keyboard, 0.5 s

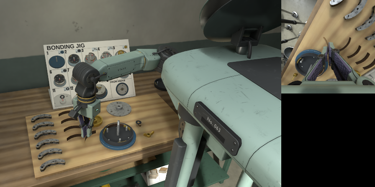R -148 646 752, 0 100 0, -88 -1 47, 2. Base. Camera 726, 4 52 85, 100 -8 0

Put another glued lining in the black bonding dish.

> d17 w2 q20 x1
